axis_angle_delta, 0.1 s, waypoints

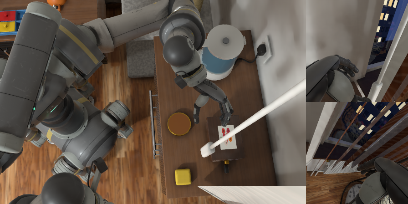R 537 -68 1324, 0 0 -100, 100 0 0, 81, tips 13 -10 103, 18 89 104, 3 89 105, -11 90 102, -24 88 86. L 555 250 1280, 44 -59 -67, -80 -60 0, 56, tips 13 -6 104, 17 -75 105, 3 -75 105, -10 -72 103, -23 -76 91. Camera 551 31 2068, -17 20 -97, 76 65 0

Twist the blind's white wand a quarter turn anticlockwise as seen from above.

right position: 0.1 0.0 -0.1; rotation: -0.03 1.00 0.06 0.1
left position: -0.8 0.9 1.0; rotation: 0.00 0.00 -1.00 3.0; gripper: 7.5; thumb: 0.0 1.2 0.0; index: 0.0 -0.8 0.1; middle: 0.0 -1.1 0.0; ring: 0.0 -1.2 0.0; little: 0.0 -0.9 -0.4
